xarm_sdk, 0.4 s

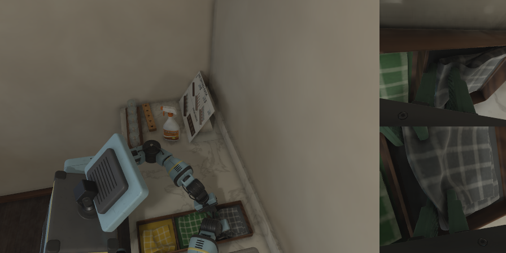R 662 -59 30, 43 24 -87, 89 0 45, 13. L 641 29 33, 42 -31 -85, 90 0 44, 17. Base. Camera 348 -629 1396, 16 68 -71, 97 -23 1
right.set_servo_cartesian([661.6, -59.4, 30.2, 152.8, -12.6, 96.3])
right.set_gripper_position(104)
left.set_servo_cartesian([641.1, 29.5, 32.8, 152.6, 16.2, 81.9])
left.set_gripper_position(134)
base.move(0.0, 0.0, 0.0)

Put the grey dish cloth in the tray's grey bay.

right.set_servo_cartesian([668.4, -58.8, 33.4, 153.4, -12.5, 96.1])
right.set_gripper_position(140)
left.set_servo_cartesian([647.1, 29.3, 36.4, 152.7, 16.2, 81.9])
left.set_gripper_position(142)
base.move(0.1, -0.1, 0.0)
